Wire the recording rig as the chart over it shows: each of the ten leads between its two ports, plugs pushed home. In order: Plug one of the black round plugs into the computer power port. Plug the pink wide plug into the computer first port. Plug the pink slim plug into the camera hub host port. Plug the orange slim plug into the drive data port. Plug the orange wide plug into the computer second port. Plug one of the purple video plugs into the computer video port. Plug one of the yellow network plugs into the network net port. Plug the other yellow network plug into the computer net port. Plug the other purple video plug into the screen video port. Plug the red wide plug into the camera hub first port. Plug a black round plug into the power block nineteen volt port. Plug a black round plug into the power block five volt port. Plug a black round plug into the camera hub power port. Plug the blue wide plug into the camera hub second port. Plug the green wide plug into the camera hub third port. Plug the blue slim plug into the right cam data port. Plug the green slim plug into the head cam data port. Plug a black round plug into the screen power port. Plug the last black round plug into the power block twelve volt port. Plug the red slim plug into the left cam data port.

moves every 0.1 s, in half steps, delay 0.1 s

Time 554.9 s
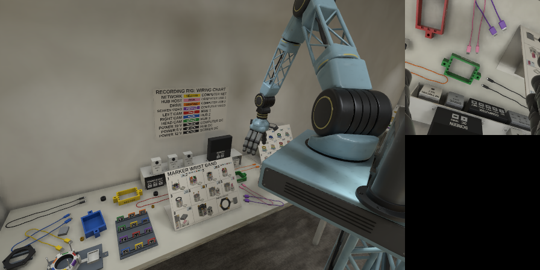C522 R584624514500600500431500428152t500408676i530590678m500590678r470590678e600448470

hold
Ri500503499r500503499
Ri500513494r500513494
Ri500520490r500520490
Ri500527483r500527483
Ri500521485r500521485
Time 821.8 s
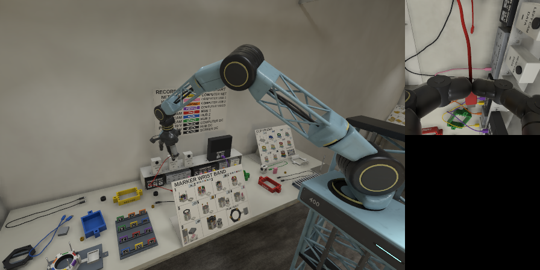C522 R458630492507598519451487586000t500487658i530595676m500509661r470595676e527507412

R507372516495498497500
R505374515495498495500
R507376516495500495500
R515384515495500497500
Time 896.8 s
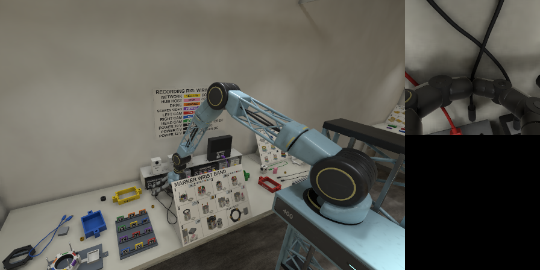C522 R458706501480597511405483475000t500488658i530625657m500508662r470625657e520540457

R500502498i500493506m500491495r500491508
R503496497i500492506
R504492491i500492506r500492506
R506490481i500492506r500492506
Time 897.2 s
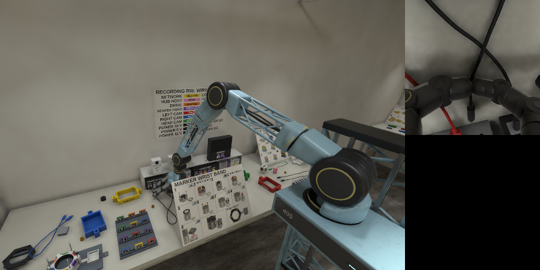C522 R458705501480597511405483475000t500488658i530617664m500507662r470617664e520539457

R508492471t500503498i500492505m500493495r500492505
R512498464t500502499i500492505m500495497r500495503
R512500462i500495503r500499500
R512502462i500499501r500499500
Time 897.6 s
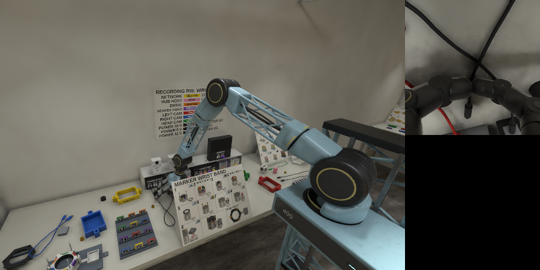C522 R460704495479597511405483475000t500488658i530608669m500507662r470608670e519536454

R510500463i500501499
R505500477i500502498r500501500
Ri500502498r500502499
Ri500502499
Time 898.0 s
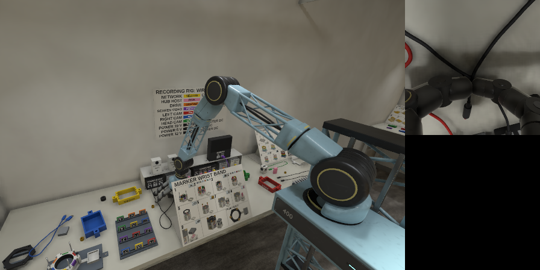C522 R462704488479597511405483475000t500488658i530607669m500507662r470609669e518533452

R502500500
Ri500501500
hold
Ri500501499m500496497r500501499
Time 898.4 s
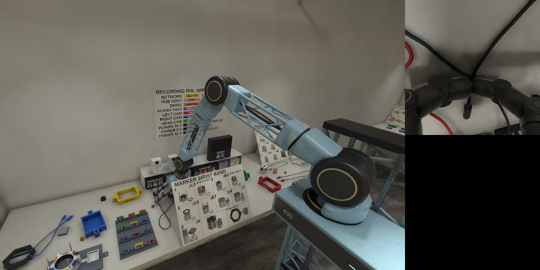C522 R462704488479597511405483475000t500488658i530610668m500507662r470609669e518533452

Rt500498499i500505496m500501497r500506496
Rt500493500i500512491m500508498r500512491
Rt500490500i500514490m500512499r500514490
Ri500509493r500510492
Ri500505496
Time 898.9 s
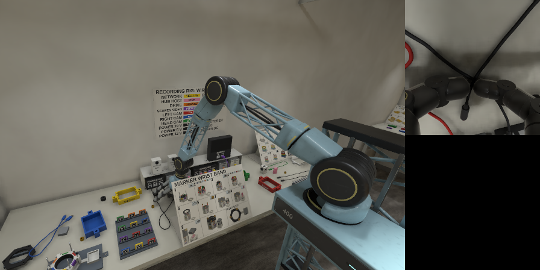C522 R462704488479597511405483475003t500485658i530618663m500511659r470617663e518533452

hold
Ri500501499
hold
hold
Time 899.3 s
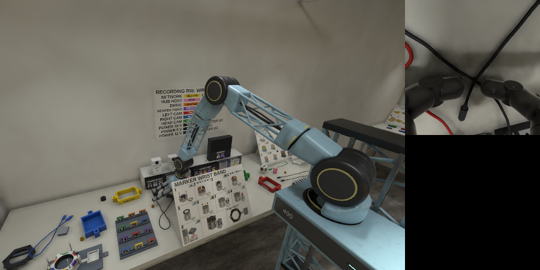C522 R462704488479597511405483475017t500479657i530625656m500519660r470625657e518533452

R500496500
R500486498
R500472498
R500464500
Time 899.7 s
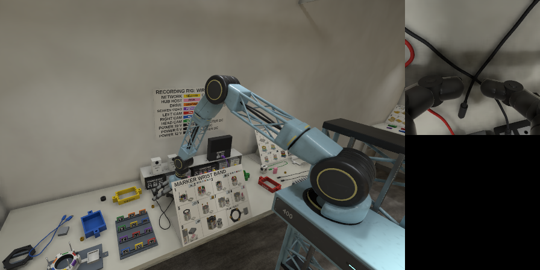C522 R462703488479597511405483475018t500478658i530625657m500520660r470625657e518532451

R498458508
R493456525500502498500t500502499i500498502m500497498r500498501
R489454543501502496500t500502500i500500501m500498500r500500499
R487454550501500494500i500499501m500497499r500499500
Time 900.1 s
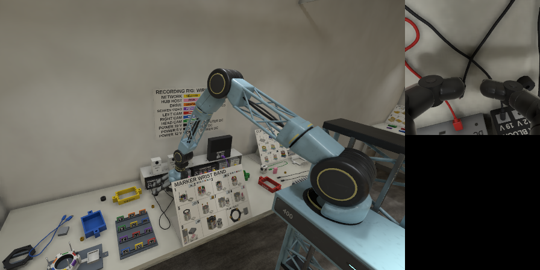C522 R461693492480597511404483476016t500479657i530624657m500518659r470623658e520526450

R490460545t500503499i500496503m500496498r500497503
R495476525t500500501i500501499m500501501r500501500
R498492508i500505496m500502501r500502499
Ri500505496
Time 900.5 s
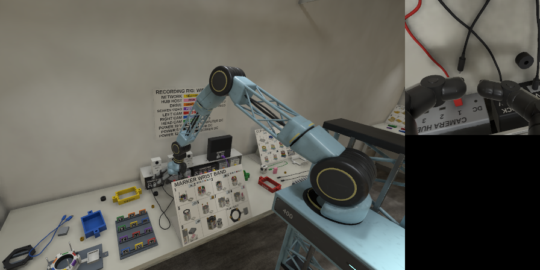C522 R459687499482598511404486475013t500480657i530620661m500516659r470623658e522523450

Ri500503497
R502508498500502500500
R507532497500506500500
R507556495500510498500
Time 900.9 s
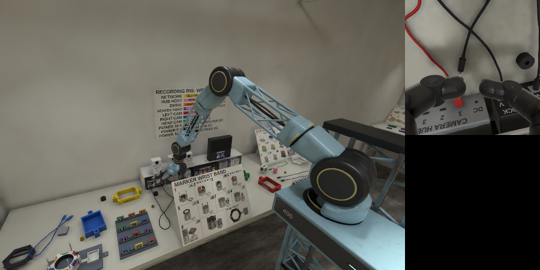C522 R460688499482598512404486476015t500480658i530624657m500518660r470625657e521524450

R507562495500508498500
R504552499500506500500
R506538501
R502530500
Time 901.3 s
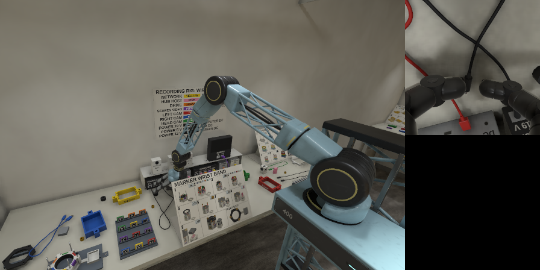C522 R461700499484598512403486482015t500480658i530625657m500518660r470625657e517532451

R500522498
R500516500
R500512500
R500510500
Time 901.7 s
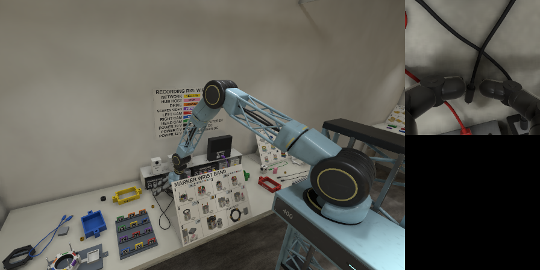C522 R461704499484598512403486482015t500480658i530625657m500518660r470625657e516537452

R500506500
Rt500501500
Rt500504500m500496500
hold
Rt500504501m500495501
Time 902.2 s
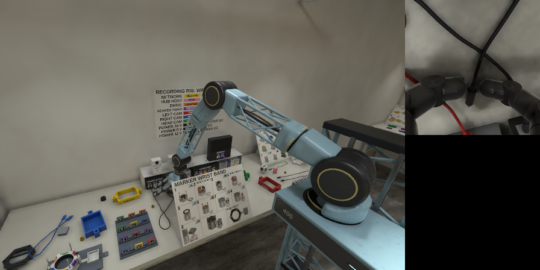C522 R461706499484598513403486482012t500482657i530625657m500517660r470625657e516538452

Rt500503501m500495500
Rt500503501m500495500
Rt500503501m500495500
Rt500500499i500499501m500498499
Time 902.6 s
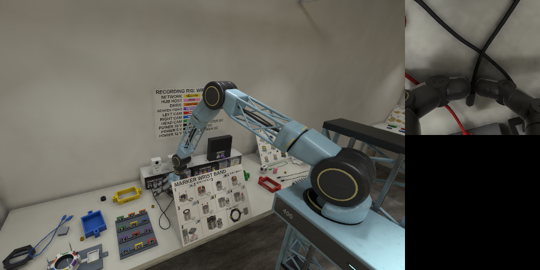C522 R461706499484598513403486482003t500486657i530625657m500512660r470625657e516538452

Rt500502499i500493506m500494497r500496504
R498500500t500503498r500492506
R500498500i500492506r500491507
R500498500t500502499i500492506m500496498r500493505
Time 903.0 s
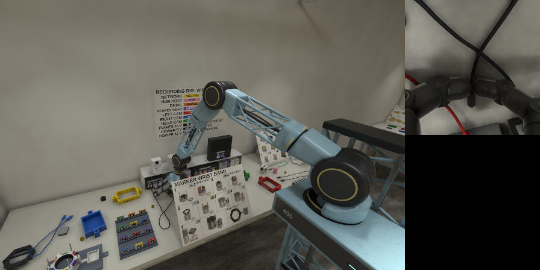C522 R461706499484598512403486482000t500486657i530620661m500510660r470620661e516538452

Ri500492506m500497499r500500499
R500492500i500493505
R498484500r500507495
R500474500i500499501
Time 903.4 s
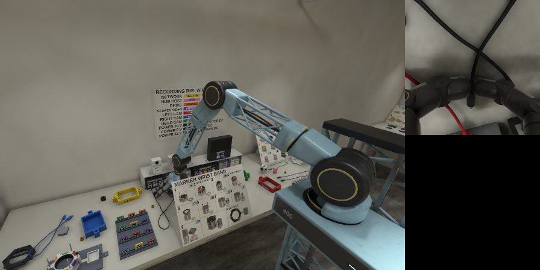C522 R461706499484598512403486482000t500486658i530612667m500510660r470609670e516537452

R502468500
R502464500
R500464500i500501499
R500474500
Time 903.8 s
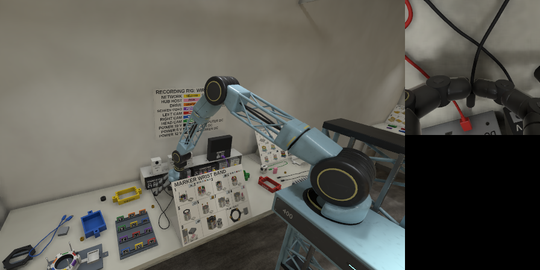C522 R461700499484598513403486482000t500486658i530610668m500510660r470614666e518532451

hold
hold
hold
R494502509493484496500
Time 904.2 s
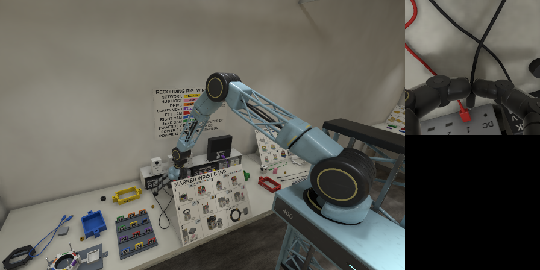C522 R461695499484598513403486482000t500486658i530611668m500510660r470615666e518529451

R489504522487468493500i500499501m500496498
R487508530485464493500t500503499i500497502
R484508527487468493500i500495503m500495497r500499501
R485508523489474494500i500494503m500494497r500497502
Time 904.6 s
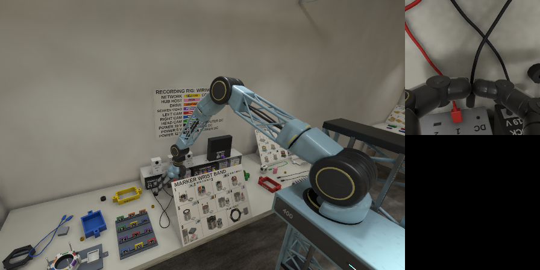C522 R459697503487599503407488465000t500486658i530610668m500510660r470615665e524536458

R489508524491480496500m500495497r500498501
R490512520495488497500r500500499
R492510517498494500500i500502499r500499500
R492506507r500497502
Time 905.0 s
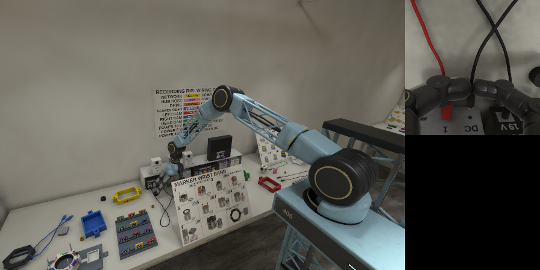C522 R457698507491599495413489453000t500486658i530604671m500509660r470612667e526545464

Ri500501500r500494504
Ri500499501m500496498r500494504
Rr500496502
hold
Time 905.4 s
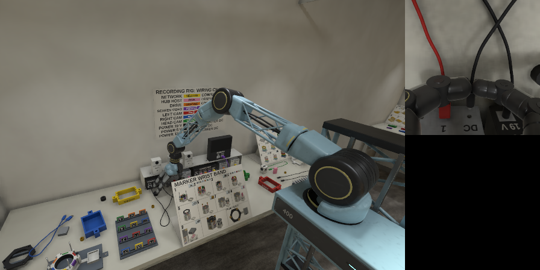C522 R456699509491599494413489451000t500486658i530606671m500510660r470607670e527547464

R500500502
R497500505
R496500509
R496498509
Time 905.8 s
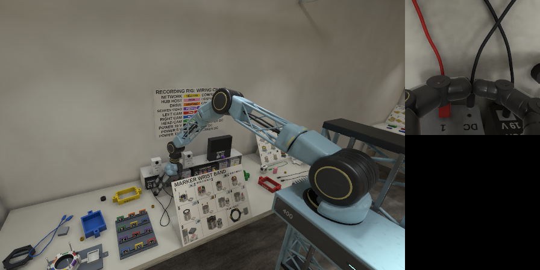C522 R455699510491599494413489451000t500486658i530605671m500510660r470605671e526548464

R496498507
R496498507
R497500505
hold
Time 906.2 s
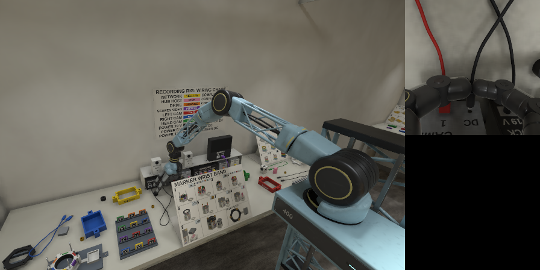C522 R454699511491599494413489451000t500486658i530605671m500510660r470605671e526549465

R499498504
R499498504
R499500504
R498500502
